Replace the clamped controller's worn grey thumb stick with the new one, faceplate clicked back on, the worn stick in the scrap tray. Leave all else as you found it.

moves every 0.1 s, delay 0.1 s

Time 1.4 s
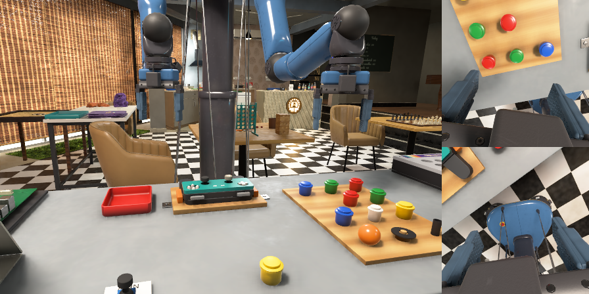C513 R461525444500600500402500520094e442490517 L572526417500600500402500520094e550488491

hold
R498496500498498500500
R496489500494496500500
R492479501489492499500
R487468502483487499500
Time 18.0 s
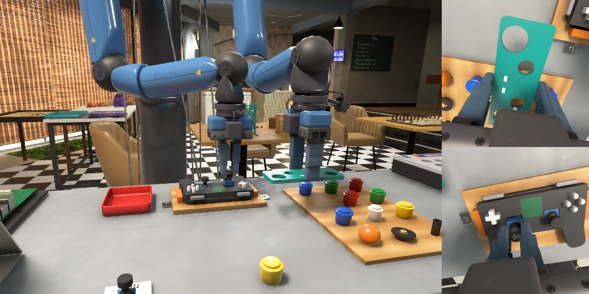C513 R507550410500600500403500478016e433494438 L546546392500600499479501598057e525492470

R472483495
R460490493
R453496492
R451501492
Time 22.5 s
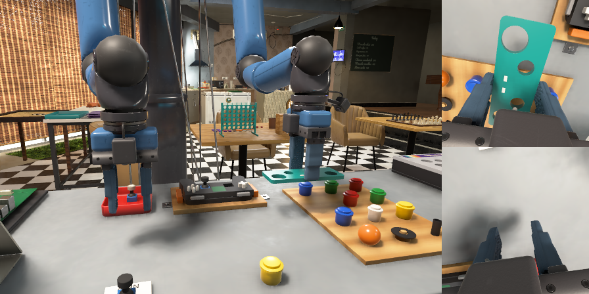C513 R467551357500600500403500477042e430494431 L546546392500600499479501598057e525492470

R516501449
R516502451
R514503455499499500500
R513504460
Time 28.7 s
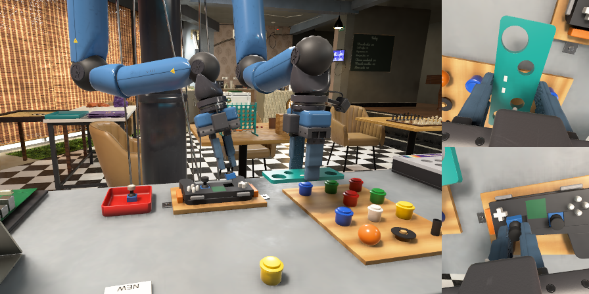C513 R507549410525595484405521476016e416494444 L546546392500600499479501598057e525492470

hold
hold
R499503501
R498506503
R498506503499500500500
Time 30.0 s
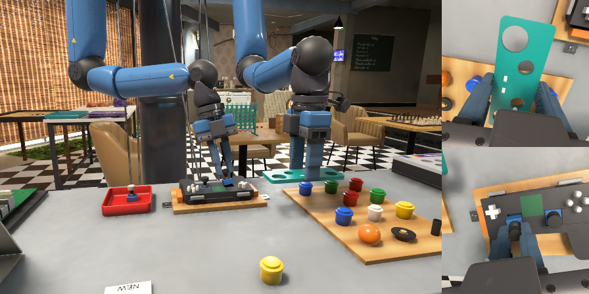C513 R505552412523596484405519476016e416494444 L546546392500600499479501598057e525492470

R500507500509500514500
R499505500506500510500
hold
hold
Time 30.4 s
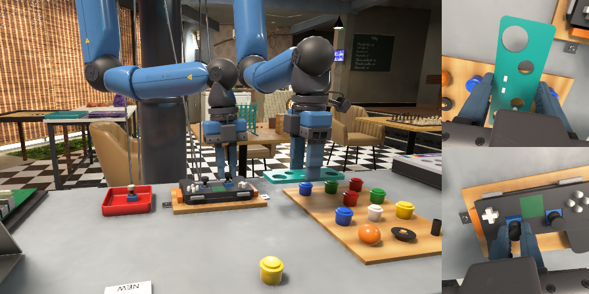C513 R507554411506600495403505477016e427494440 L546546392500600499479501598057e525492470

hold
R499503500502500504500
R500505500503500506500
R500505499503500505500
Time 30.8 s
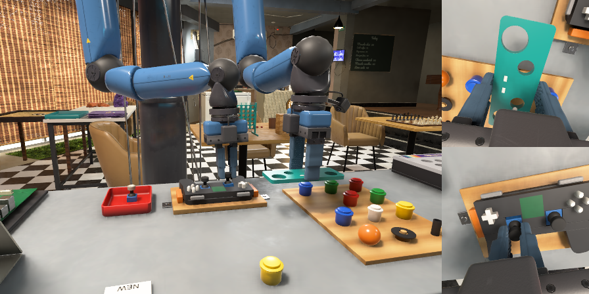C513 R507555411504600496403503478016e429494440 L546546392500600499479501598057e525492470

R499505500501500502523
R499503500
hold
hold
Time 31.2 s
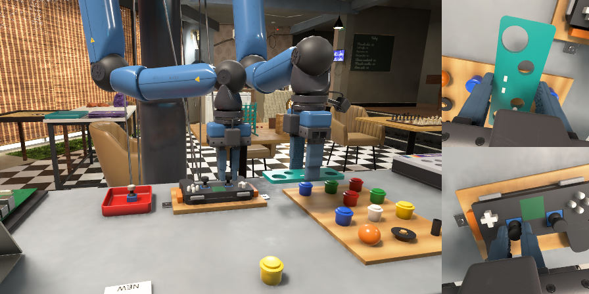C513 R507556411500600499402500478025e432494439 L546546392500600499479501598057e525492470

hold
hold
hold
hold
R500495500
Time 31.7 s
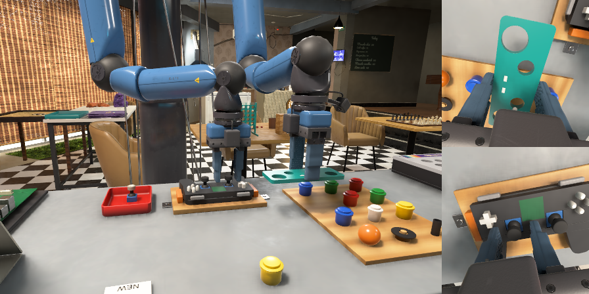C513 R507556411500600498403500478039e432494439 L546546392500600499479501598057e525492470

R499489499
R497480497
R492473492500500500540
R482477482500500500540
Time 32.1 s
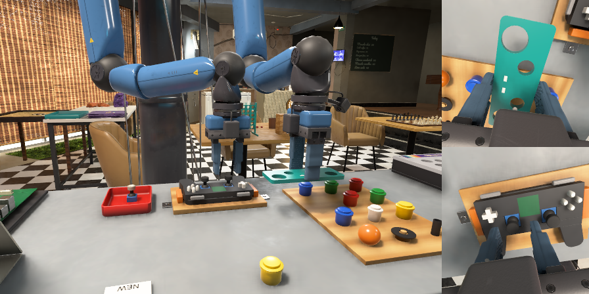C513 R506550410500600498403500478039e431494439 L546546392500600499479501598057e525492470

R473486473500500500540 L499500500
R467493466500500500540 L495500502
R464497463500500501540 L489500504
R464500462500500501539 L481500507
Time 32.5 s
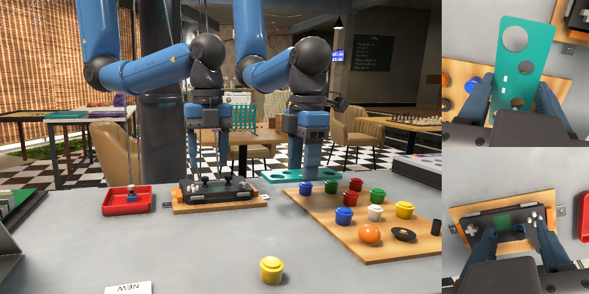C513 R494544397501600499403500478062e427494440 L544546393500600499479501598057e525492470

R466500463 L472500511
R469500467 L464501516
R472501473 L457500518
R480501481 L454500518
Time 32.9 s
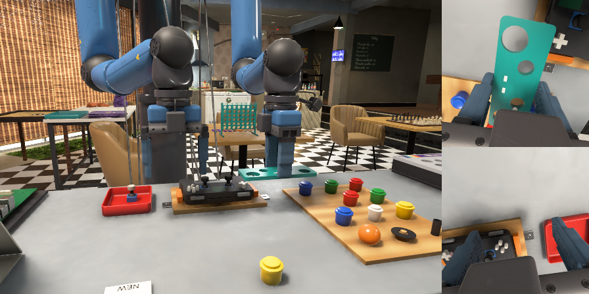C513 R479544382500600499402500478094e425494440 L531546398500600499479501598057e522493476

R488500487 L453500517501500500500
R495500493 L456501517
L460501516
L469501512
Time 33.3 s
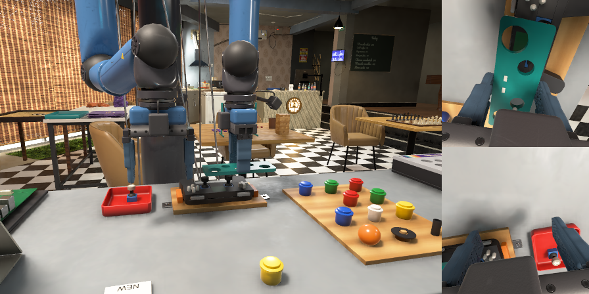C513 R475544377500600499402500478094e425494440 L511547405501600500479500598057e519494484

L479501508
L487504503
L493506498
L497506496
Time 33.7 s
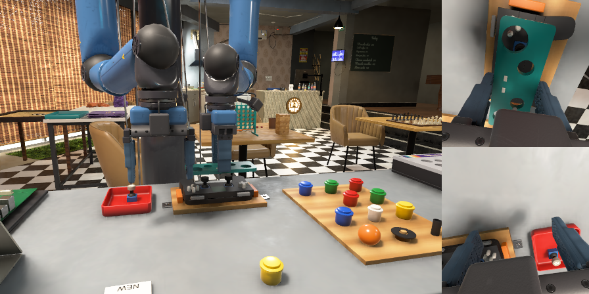C513 R475544377500600499403500478094e426494440 L502548408500600500479500598057e518494486

L498505497
hold
hold
hold
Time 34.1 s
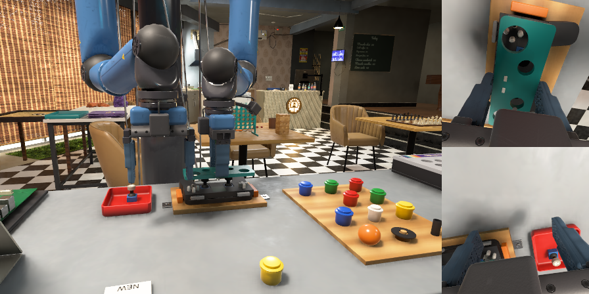C513 R475544377500600499403500478094e426494440 L502550407500600500479500598057e518494485

L500500500
hold
L500502499
L499505498
